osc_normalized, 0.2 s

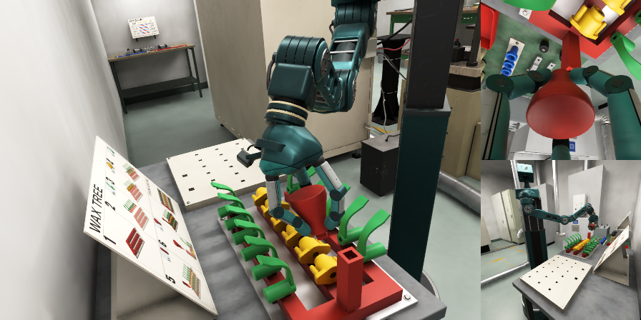R 43 644 1056, -35 12 -93, -64 -75 14, 26, tips 0 -21 152, 18 10 152, -19 11 152. Base. Camera -58 1035 1369, 43 -78 -44, -90 -43 -13

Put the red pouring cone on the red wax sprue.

[-0.138, -0.011, -0.024, -0.023, -0.237, 0.320, 0.85, 0.000, 0.000, 0.000, 0.000, 0.000, 0.000, 0.000, 0.000, 0.000, 0.000, 0.000, 0.000]
